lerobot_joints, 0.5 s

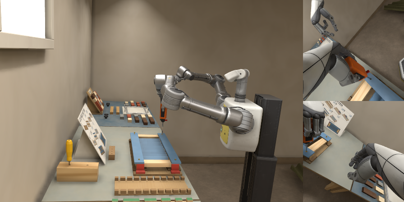R joints 93 112 -69 133 99 -65 35, 493 -400 1137, 0 0 -100, 98 21 0, 18, tips 16 34 134, 26 68 135, 7 68 135, -11 43 71. L joints 101 30 -63 98 112 -65 -9, 513 -165 1089, -1 5 -100, 18 98 5, 36, tips 14 -24 133, 24 -75 135, 7 -76 135, -10 -73 131. Torso joints 634. Base. Camera 484 1606 1475, 7 -98 -18, -99 -8 6
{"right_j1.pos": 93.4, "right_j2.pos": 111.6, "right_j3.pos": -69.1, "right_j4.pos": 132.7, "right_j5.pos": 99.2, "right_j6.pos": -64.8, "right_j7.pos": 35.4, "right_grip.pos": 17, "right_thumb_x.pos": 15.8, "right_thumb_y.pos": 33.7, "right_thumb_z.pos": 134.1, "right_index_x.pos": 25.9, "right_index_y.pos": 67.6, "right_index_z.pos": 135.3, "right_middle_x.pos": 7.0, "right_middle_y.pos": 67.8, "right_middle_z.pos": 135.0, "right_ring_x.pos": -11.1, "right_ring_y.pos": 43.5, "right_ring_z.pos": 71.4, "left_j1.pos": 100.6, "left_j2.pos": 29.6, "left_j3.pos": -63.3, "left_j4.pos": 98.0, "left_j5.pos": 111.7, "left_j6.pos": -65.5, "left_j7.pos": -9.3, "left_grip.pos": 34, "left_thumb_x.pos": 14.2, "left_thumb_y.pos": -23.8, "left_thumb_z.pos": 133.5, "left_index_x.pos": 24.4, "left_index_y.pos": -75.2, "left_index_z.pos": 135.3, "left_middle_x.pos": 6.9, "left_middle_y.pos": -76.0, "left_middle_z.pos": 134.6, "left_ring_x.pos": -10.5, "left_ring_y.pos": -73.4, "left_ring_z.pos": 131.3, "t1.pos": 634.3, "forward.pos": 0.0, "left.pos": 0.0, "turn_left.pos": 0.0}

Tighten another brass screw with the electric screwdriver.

{"right_j1.pos": 93.4, "right_j2.pos": 111.5, "right_j3.pos": -69.1, "right_j4.pos": 132.6, "right_j5.pos": 99.3, "right_j6.pos": -64.8, "right_j7.pos": 35.3, "right_grip.pos": 18, "right_thumb_x.pos": 15.6, "right_thumb_y.pos": 33.7, "right_thumb_z.pos": 134.8, "right_index_x.pos": 26.0, "right_index_y.pos": 68.4, "right_index_z.pos": 135.3, "right_middle_x.pos": 7.0, "right_middle_y.pos": 68.0, "right_middle_z.pos": 135.0, "right_ring_x.pos": -11.1, "right_ring_y.pos": 43.5, "right_ring_z.pos": 71.5, "left_j1.pos": 99.8, "left_j2.pos": 29.4, "left_j3.pos": -63.4, "left_j4.pos": 98.1, "left_j5.pos": 111.7, "left_j6.pos": -65.4, "left_j7.pos": -10.2, "left_grip.pos": 20, "left_thumb_x.pos": 15.2, "left_thumb_y.pos": -64.9, "left_thumb_z.pos": 118.5, "left_index_x.pos": 22.3, "left_index_y.pos": -51.4, "left_index_z.pos": 127.5, "left_middle_x.pos": 6.0, "left_middle_y.pos": -63.1, "left_middle_z.pos": 130.7, "left_ring_x.pos": -10.0, "left_ring_y.pos": -67.5, "left_ring_z.pos": 130.0, "t1.pos": 633.8, "forward.pos": 0.0, "left.pos": 0.1, "turn_left.pos": 0.0}
